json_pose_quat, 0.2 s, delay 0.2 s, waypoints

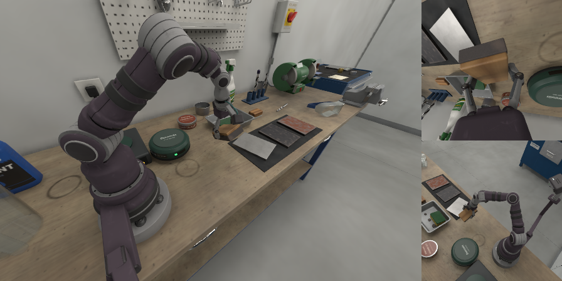R 329 33 124, 26 11 -96, -96 -3 -26, 61. Camera 50 -270 399, 46 64 -62, 81 -58 0
{"arm": {"position": [0.329, 0.033, 0.124], "rotation": [0.128, -0.715, 0.685, -0.057], "gripper": 0.061}}

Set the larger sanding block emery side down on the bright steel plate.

{"arm": {"position": [0.395, 0.022, 0.124], "rotation": [0.231, -0.456, 0.858, -0.047], "gripper": 0.050}}
